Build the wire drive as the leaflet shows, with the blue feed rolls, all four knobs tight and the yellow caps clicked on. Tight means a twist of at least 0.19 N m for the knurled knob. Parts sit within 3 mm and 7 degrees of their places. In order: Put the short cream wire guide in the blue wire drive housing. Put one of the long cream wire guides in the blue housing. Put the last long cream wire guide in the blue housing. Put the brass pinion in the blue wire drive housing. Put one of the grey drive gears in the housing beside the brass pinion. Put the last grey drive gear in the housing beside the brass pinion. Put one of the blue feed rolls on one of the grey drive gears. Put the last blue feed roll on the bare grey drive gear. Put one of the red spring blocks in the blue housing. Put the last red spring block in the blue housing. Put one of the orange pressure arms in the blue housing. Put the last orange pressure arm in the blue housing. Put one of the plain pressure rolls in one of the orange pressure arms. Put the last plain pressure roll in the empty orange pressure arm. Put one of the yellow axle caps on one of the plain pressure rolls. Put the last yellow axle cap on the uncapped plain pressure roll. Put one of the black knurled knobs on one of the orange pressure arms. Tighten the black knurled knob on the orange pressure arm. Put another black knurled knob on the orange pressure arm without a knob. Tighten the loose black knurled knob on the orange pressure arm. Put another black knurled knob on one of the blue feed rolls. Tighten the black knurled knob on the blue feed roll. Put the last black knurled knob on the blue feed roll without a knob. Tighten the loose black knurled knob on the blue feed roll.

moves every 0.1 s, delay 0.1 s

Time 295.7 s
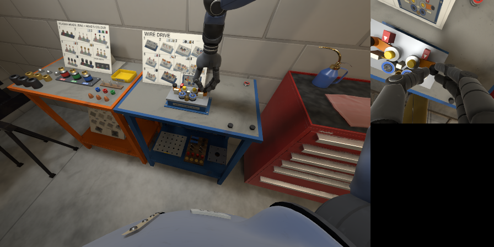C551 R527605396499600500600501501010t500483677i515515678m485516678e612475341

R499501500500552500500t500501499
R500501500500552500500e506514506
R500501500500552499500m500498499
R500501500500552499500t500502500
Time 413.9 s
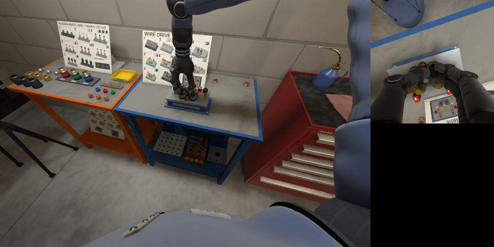C551 R498607390500600500419500559010t500483675i515514676m485518677e597490356

R500499500501510499500
R500499500501516500500
R500499500500513500500
Ri500489496m500478492
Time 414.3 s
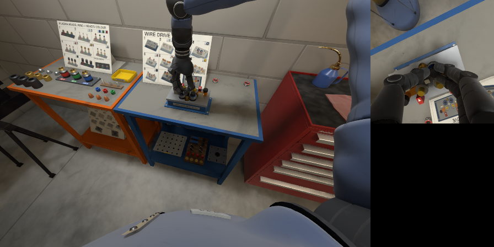C551 R498607390500600500426500568010t500483675i515513676m485519677e597491357

hold
hold
Rt500510496i500496498m500488496
Rt500499500i500500499m500499500
Rt500499500i500502500m500501500
Rt500498500i500502500m500502500
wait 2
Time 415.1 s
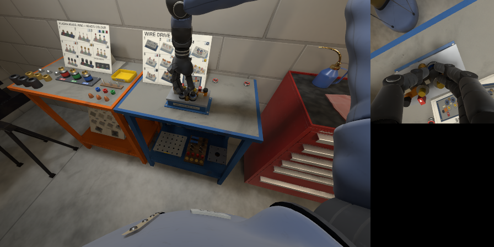C551 R497607390500600500430500571015t500480675i515514676m485522678e597491357

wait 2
R501494501e498491496
R502488501i500501500e497481491
R504477501i500501499e498473486
R507467502t500497500i500503499m500502500e502475485
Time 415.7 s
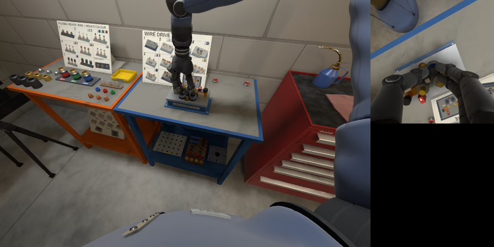C551 R498605390500600500430500571017t500480675i515517677m485522678e596487355

R512458503t500486501i500516500m500511500e510477483
R518456505t500477501i500525502m500519500e514480482
R516465505t500472501i500530502m500526500e511484485
R512477504t500471500i500530501m500528500e504485488
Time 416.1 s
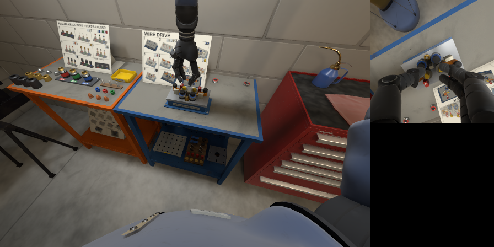C551 R503590392500600500430500571040t500468676i515529677m485531678e600477347

R505489502t500474500i500527500m500526500e499489493
hold
hold
hold
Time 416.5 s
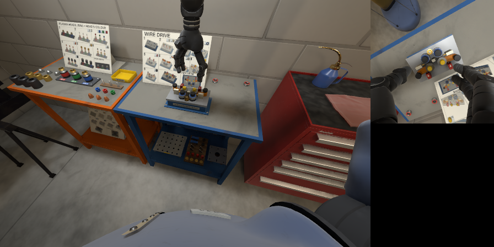C551 R506584394500600500430500571103t500436677i515562678m485562678e601472343

R500498499
Rm500501500
hold
hold
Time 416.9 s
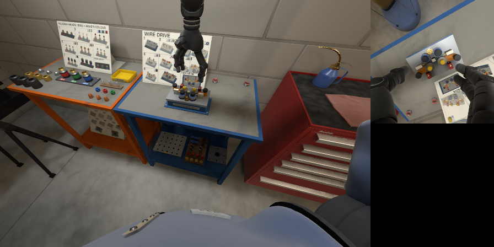C551 R506584394500600500430500571109t500433676i515565678m485565678e601472343

hold
hold
hold
hold
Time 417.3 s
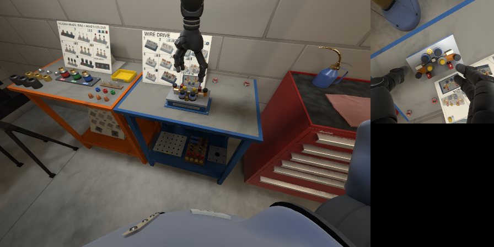C551 R506584394500600500430500571109t500433676i515565678m485565678e601472343

hold
hold
hold
hold
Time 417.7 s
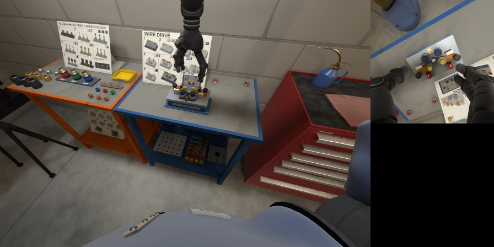C551 R506584394500600500430500571109t500433676i515565678m485565678e601472343

done
